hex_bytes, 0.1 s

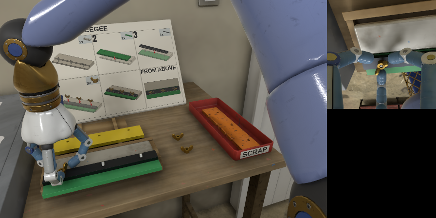R -210 329 368, 0 100 0, 95 0 -31, 28, tips 0 -23 132, 18 10 132, -19 11 131. Base. Camera 381, -1 46 89, 100 2 0

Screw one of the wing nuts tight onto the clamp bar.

800800800800800800B75800800800800800800800800800800800800
